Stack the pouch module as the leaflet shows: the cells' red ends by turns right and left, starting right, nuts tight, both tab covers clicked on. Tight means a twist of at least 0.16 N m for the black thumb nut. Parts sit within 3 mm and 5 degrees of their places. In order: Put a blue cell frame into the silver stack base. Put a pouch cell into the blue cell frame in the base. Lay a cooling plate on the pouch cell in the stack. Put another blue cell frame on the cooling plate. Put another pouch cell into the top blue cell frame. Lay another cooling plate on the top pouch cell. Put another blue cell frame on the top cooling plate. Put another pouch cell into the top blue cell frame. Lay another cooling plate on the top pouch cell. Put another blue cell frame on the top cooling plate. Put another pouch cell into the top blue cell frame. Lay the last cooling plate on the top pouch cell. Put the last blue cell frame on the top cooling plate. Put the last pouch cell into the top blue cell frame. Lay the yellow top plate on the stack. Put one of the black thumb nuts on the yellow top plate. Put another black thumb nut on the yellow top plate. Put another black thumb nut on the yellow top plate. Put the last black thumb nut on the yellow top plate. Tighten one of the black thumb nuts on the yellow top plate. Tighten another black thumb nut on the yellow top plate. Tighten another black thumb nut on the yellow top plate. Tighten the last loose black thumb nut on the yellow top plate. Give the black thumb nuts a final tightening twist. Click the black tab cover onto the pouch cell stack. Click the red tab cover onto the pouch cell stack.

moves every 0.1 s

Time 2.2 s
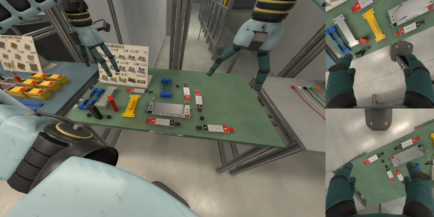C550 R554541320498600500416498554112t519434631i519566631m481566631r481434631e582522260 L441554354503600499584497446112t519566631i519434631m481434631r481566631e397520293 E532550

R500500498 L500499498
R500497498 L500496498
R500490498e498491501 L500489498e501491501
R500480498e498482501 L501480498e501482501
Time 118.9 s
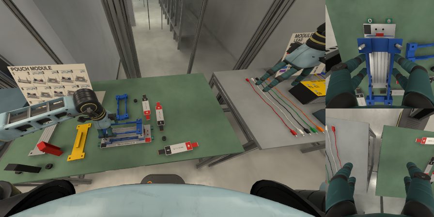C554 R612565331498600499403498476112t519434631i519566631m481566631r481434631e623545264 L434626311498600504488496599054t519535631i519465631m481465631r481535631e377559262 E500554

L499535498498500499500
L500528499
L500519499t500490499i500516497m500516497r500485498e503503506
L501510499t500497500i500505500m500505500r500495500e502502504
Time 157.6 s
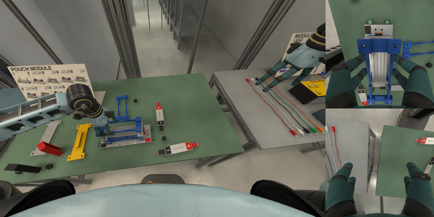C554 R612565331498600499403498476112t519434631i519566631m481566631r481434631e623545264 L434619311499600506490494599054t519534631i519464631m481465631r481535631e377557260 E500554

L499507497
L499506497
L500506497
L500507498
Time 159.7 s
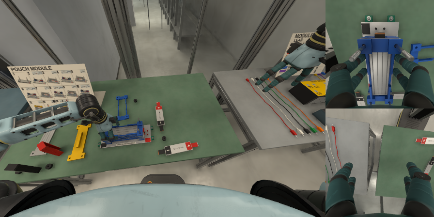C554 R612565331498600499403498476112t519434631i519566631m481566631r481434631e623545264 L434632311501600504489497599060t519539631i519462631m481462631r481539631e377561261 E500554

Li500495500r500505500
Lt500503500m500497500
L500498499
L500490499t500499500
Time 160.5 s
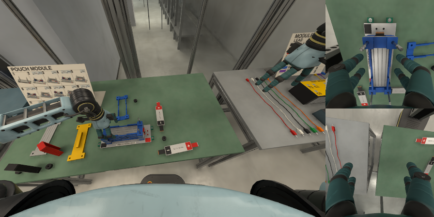C554 R612565331498600499403498476112t519434631i519566631m481566631r481434631e623545264 L434622311501600504489496599068t519542631i519458631m481458631r481542631e377558260 E500554

L510457506499509500500t500499500i500501500m500501500r500500499
L517469511499514500500t500495500i500506500m500506500r500493500
L523482516499518500500t500499500i500501500m500501500r500499500
L528492519500522500500t500494500i500508500m500508500r500492500
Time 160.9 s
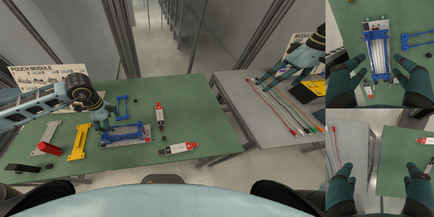C554 R612565331499600499403498476112t519434631i519566631m481566631r481434631e623545264 L439611314501600503502497600058t519537631i519463631m481463631r481538631e379556266 E500554

L532497520500524500500t500501500i500499500m500499500r500501500
L533498519500525500500r500501500
L533498518501524500500
L531499518501524500500
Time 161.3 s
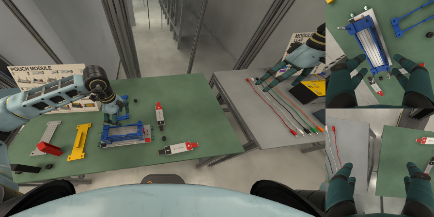C554 R612565331499600499403498476112t519434631i519566631m481566631r481434631e623545264 L449610321502600502529498596058t519537631i519463631m481463631r481537631e386559278 E500554

L531500518501524500500
L531501518501524500500
L532500518501523500500
L532501518501523500500
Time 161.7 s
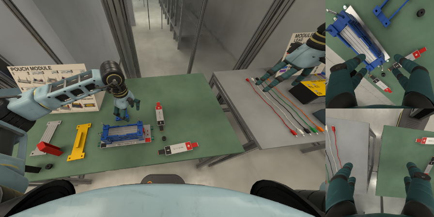C554 R612565330499600499403498476112t519434631i519566631m481566631r481434631e623545264 L460610328502600502554498584059t519538631i519462631m481462631r481538631e395561288 E500554

L533501519501523500500
L532501520501524500500
L532500520501524500500
L530503519501523500500
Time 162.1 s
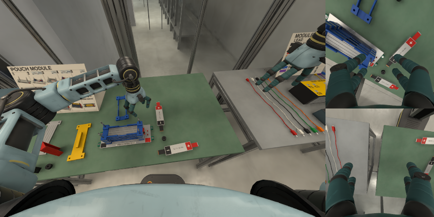C554 R612565330499600499403498476112t519434631i519566631m481566631r481434631e622545264 L471610335502600501574498567059t519538631i519462631m481462631r481538631e405561296 E500554

L528507516501522500500
L526516514501520499500
L525523513501519499500
L523530513501518499500
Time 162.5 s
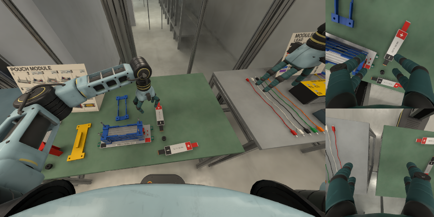C554 R612565330498600499403498476112t519434631i519566631m481566631r481434631e622545264 L481615340502600500588498547059t519538631i519462631m481462631r481538631e415562300 E500554

L522534513501517499500
L520534512501516500500
L519533511502516500500
L519532510502515499500
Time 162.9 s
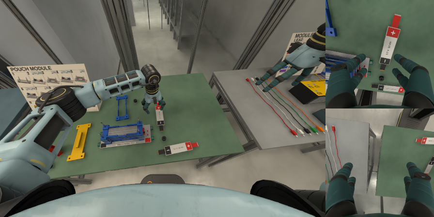C554 R612565330498600499403498476112t519434631i519566631m481566631r481434631e622545264 L489625344502600500596498529059t519538631i519462631m481462631r481538631e424566302 E500554

L518531510502515499500
L516531509501513499500
L513530508501510500500
L508522505
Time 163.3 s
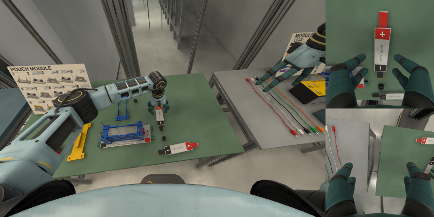C554 R612565330498600499403498476112t519434631i519566631m481566631r481434631e622545264 L495636348502600500599498514059t519538631i519462631m481462631r481538631e432570303 E500554

hold
L499505500501501499500
L498501499
hold
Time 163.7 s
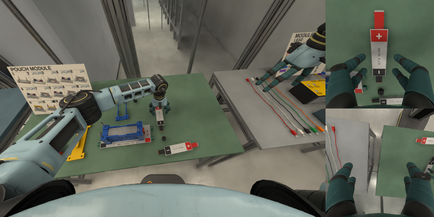C554 R612565330498600499403498476112t519434631i519566631m481566631r481434631e622545264 L496639349502600501599498512059t519538631i519462631m481462631r481538631e434571303 E500554

hold
L499507499
L499515499
L499523498
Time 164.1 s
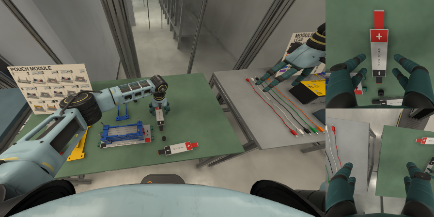C554 R612565330498600499403498476112t519434631i519566631m481566631r481434631e622545264 L496641349502600501599497512059t519538631i519462631m481462631r481538631e434572302 E500554

L498526497
L499524497
L499520498
L499512499
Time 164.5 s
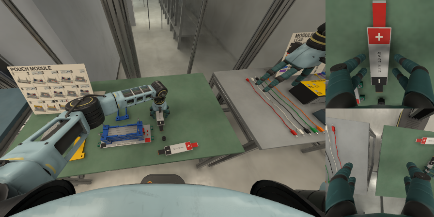C554 R612565330498600499403498476112t519434631i519566631m481566631r481434631e622545264 L496649348502600500599498512059t519538631i519462631m481462631r481538631e436575301 E500554

hold
hold
Lt500495500i500505500m500505500r500495500
hold
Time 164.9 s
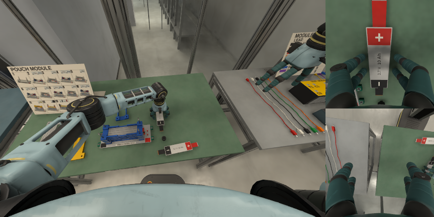C554 R612565330498600499403498476112t519434631i519566631m481566631r481434631e622545264 L495650348502600501599497512058t519537631i519462631m481462631r481538631e436575301 E500554

Lt500495500
Lt500495500i500505500m500505500r500495500
Lt500495500i500505500m500505500r500495500
Lt500495500i500505500m500505500r500495500
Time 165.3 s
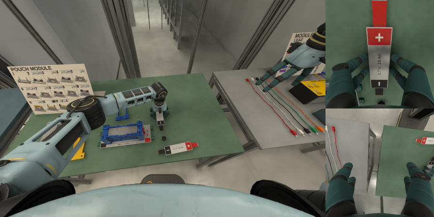C554 R612565330498600499403498476112t519434631i519566631m481566631r481434631e622545264 L495650348502600501599497512046t519530631i519467631m481468631r481532631e436575301 E500554

Lt500495500i500505500m500505500r500495500
Lt500501500i500505500m500505500r500495500
Lt500501500i500501500m500501500r500495500
L499501499t500499500i500501500m500502500r500499500
Lt500493499i500509498m500509498r500491498
Lt500488498i500517496m500517496r500483496
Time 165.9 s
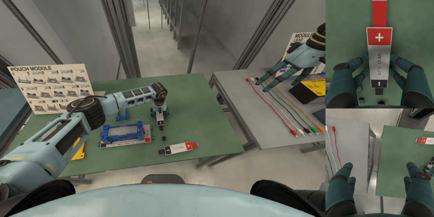C554 R612565330498600499403498476112t519434631i519566631m481566631r481434631e622545264 L496650349503600501599497512041t519528631i519470631m481470631r481528631e436575301 E500554

Lt500486496i500522494m500522494r500478494
hold
Lr500480494
L498493498500499500500
L496480498501498500500
L493467496501495500500
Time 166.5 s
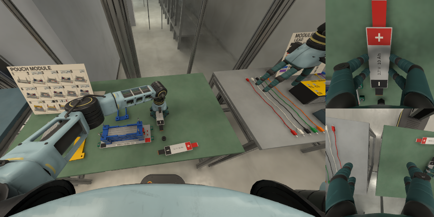C554 R612565330498600499403498476112t519434631i519566631m481566631r481434631e622545263 L495647348502600501599497513040t519527631i519470631m481470631r481527631e435575301 E500554

L489462494500491500500
L485461490500487500500
L482462487500484500500
L481462485500483500500
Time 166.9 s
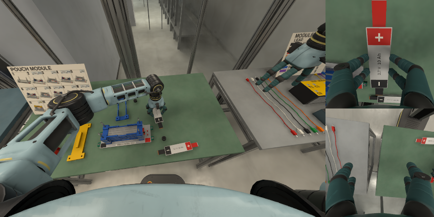C554 R612565330498600499403498476112t519434631i519566631m481566631r481434631e622545264 L490635345503600502596497527040t519527631i519470631m481470631r481527631e427570302 E500554

L480463484499482500500
L478463483499481500500
L477463483499480500500
L476464482499480500500
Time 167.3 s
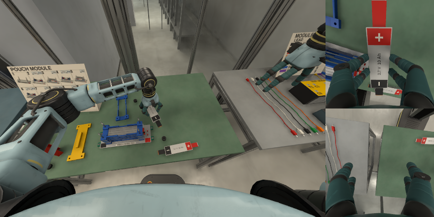C554 R612565330498600499403498476112t519434631i519566631m481566631r481434631e622545264 L483623340503600503588496547040t519527631i519470631m481470631r481527631e418566300 E500554

L477464483499480500500
L476466482499479501500
L476470482499478501500
L475477481499476500500
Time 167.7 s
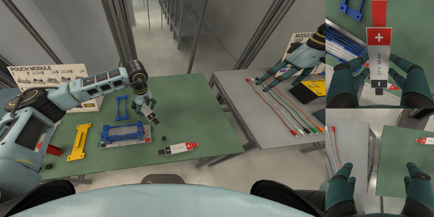C554 R612565330498600499403498476112t519434631i519566631m481566631r481434631e622545264 L476613335502600503575497566040t519527631i519470631m481470631r481527631e409563297 E500554

L474485479499474500500
L471492478499473500500
L469497477499472500500
L468499477499471500500
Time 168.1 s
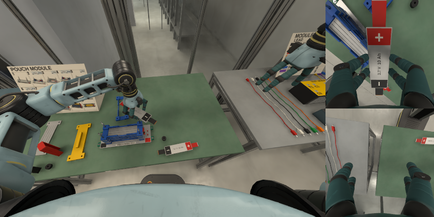C554 R612565330498600499403498476112t519434631i519566631m481566631r481434631e623545264 L466610328501600503551497586040t519527631i519470631m481470631r481527631e400562292 E500554

L468498477499471500500
L468499477499471500500
L468501476499470501500
L469503476499470501500
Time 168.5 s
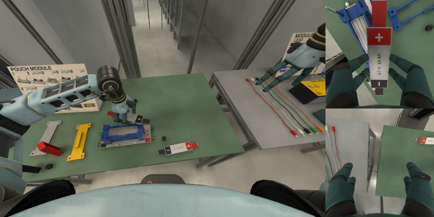C554 R612565330498600499403498476112t519434631i519566631m481566631r481434631e623545264 L456611320500600503520497598040t519527631i519470631m481470631r481527631e391562284 E500554

L470504476499471500500
L473512478499475500500
L477524482499480500500
L485533488500487500500
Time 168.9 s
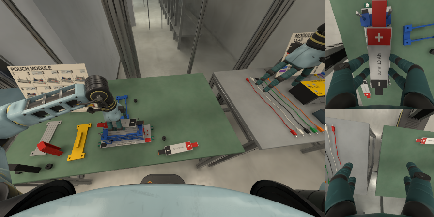C554 R612565331498600499403498476112t519434631i519566631m481566631r481434631e623545264 L448616313500600502493498600040t519527631i519470631m481470631r481527631e384561274 E500554

L492535493500493500500
L497528497
L499517498
hold
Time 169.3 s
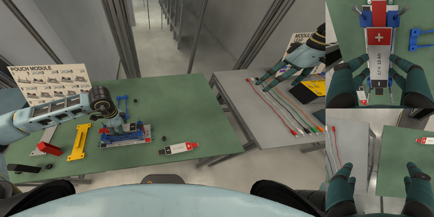C554 R612565331498600499403498476112t519434631i519566631m481566631r481434631e623545264 L446625312500600502489498599040t519527631i519470631m481470631r481527631e383564271 E500554

hold
hold
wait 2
L499500499
L499502500
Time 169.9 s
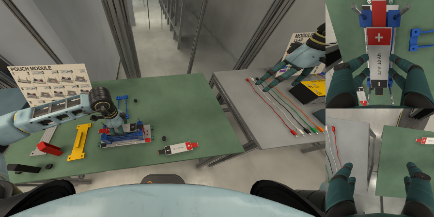C554 R612565331498600499403498476112t519434631i519566631m481566631r481434631e623545264 L446625312500600502489497599040t519527631i519470631m481470631r481527631e383564271 E500554

L499503500
L499504500
L499504499
L499505499
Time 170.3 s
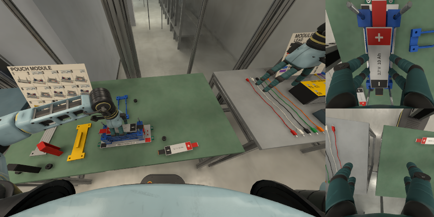C554 R612565331498600499403498476112t519434631i519566631m481566631r481434631e623545264 L446627313500600503489497599040t519527631i519470631m481470631r481527631e383564271 E500554

L499505499
L500506499
L500504499
hold
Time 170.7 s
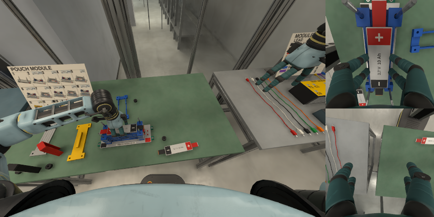C554 R612565331498600499403498476112t519434631i519566631m481566631r481434631e623545264 L446628313500600503489497599040t519527631i519470631m481470631r481527631e383565271 E500554

L500499499
hold
hold
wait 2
Lt500488497
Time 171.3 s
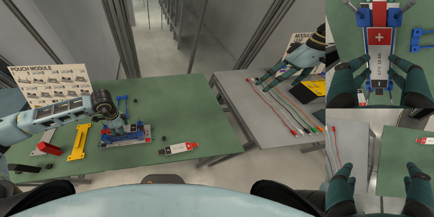C554 R612565331498600499403498476112t519434631i519566631m481566631r481434631e623545264 L446628313500600503489497599037t519526630i519473631m481473631r481526631e383565271 E500554

L499499499m500518495
Lt500488497
hold
hold
L500500499t500489497i500518495m500517495r500484495
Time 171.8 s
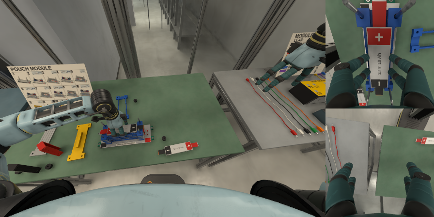C554 R612565331498600499403498476112t519434631i519566631m481566631r481434631e623545264 L446628313500600502489498599040t519527630i519470631m481471631r481527631e383565271 E500554

Lt500495499i500508498m500508498r500493498
Lt500501500i500500499m500501500r500501500
Lt500502500i500498500m500498500r500502500
Lt500504500i500496500m500496500r500504500
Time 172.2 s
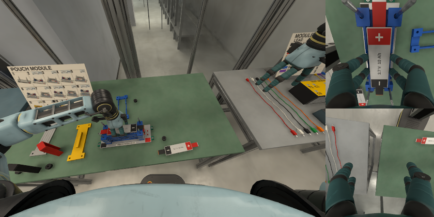C554 R612565331498600499403498476112t519434631i519566631m481566631r481434631e623545264 L446628313500600502489498599044t519529631i519468631m481469631r481530631e383565271 E500554

Lt500508500i500493500m500493500r500508500
Li500495500
Lm500497500r500505500
hold
hold
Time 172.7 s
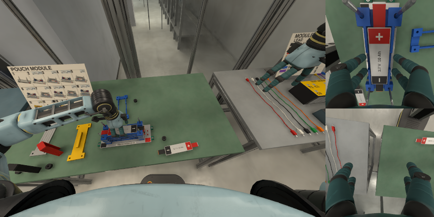C554 R612565331498600499403498476112t519434631i519566631m481566631r481434631e623545264 L446628313500600503489497599057t519536631i519463631m481463631r481536631e383565271 E500554

L496486500500499500500
L492474502500497500500t500495500i500505500m500505500r500495500
L485466503500495500500
L478466504500492500500t500499500i500501500m500501500r500499500
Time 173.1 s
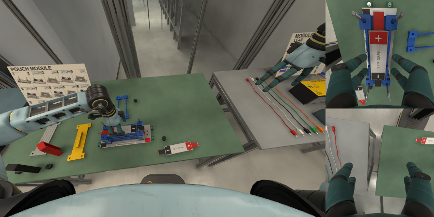C554 R612565331498600499403498476112t519434631i519566631m481566631r481434631e623545264 L444622313499600503486497599051t519533631i519466631m481466631r481534631e382563270 E500554

L470469505500489500500t500496500i500507499m500507499r500494499
L463474505500486500500t500500501i500501500m500501500r500499500
L460479505500485501500t500494500i500508499m500509499r500492499
L460484504500485501500t500499500i500499500m500499500r500500501
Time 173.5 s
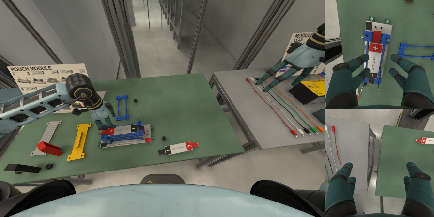C554 R612565331498600499403498476112t519434631i519566631m481566631r481434631e623545264 L434613315499600503473497596045t519531631i519470631m481470631r481530631e378557264 E500554

L460489503500485500500
L460493503500484500500t500502500
L458498502500484500500i500499501
L455501501499483501500
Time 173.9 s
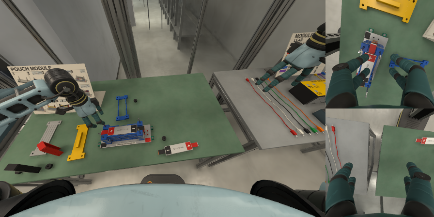C554 R612565331498600499403498476112t519434631i519566631m481566631r481434631e623545264 L421610316499600502456497590045t519531631i519469631m481469631r481530632e375553256 E500554

L455505500500483501500
L455507500500483501500
L458508500500484500500
L461509499500485500500
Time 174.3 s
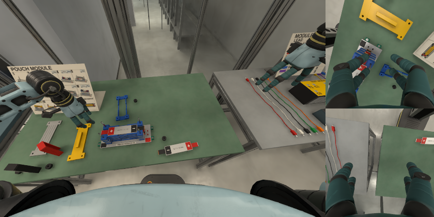C554 R612565331498600499403498476112t519434631i519566631m481566631r481434631e623545264 L406612317498600502440498580045t519531631i519469631m481469631r481531632e373551249 E500554

L461511498500485500500
L460512498500484501500
L459512496500483501500
L459512495500483501500
